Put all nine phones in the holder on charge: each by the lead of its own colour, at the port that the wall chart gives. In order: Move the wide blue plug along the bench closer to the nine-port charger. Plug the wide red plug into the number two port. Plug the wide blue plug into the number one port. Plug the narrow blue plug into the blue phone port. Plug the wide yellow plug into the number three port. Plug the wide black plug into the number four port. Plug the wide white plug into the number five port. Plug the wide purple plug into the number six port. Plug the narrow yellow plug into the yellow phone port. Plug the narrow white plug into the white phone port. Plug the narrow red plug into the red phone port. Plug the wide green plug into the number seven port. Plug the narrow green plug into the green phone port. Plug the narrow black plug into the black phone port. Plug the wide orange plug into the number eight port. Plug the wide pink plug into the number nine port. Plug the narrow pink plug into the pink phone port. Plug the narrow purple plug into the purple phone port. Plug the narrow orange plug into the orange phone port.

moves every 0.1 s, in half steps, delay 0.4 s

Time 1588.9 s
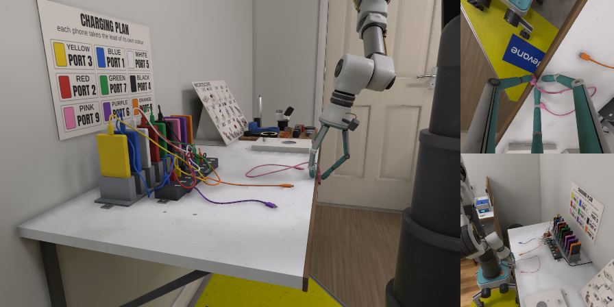C514 R560566453476597508407475528023t500481701i515509699m485509699e612437508

Rt500511496i494496500m506496500
Rt500512496i493495499m506497499
Ri493495499
Rt500509499i493495499m507496499
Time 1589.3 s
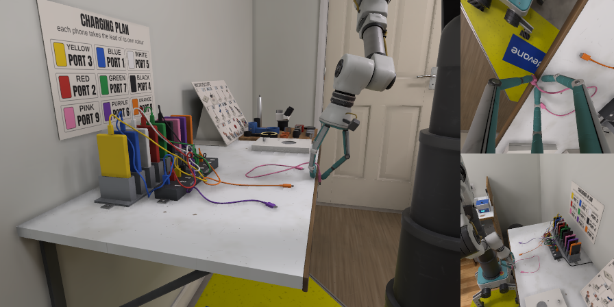C514 R561566453476597507407475528016t500483700i512507700m489507700e612437508

Rt500508499i492495498m506494499
Rt500507500i492494498m506494499
Ri493495497m502498499
Rt500510498i497498498m500500499
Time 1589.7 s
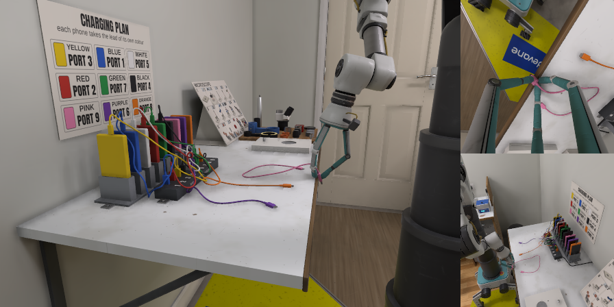C514 R561566453476597507407475528008t500484699i506504700m494505700e613437508

Rt500511496i500501499m500501499
Rt500510497m500501500
Rt500509496i501501500
hold
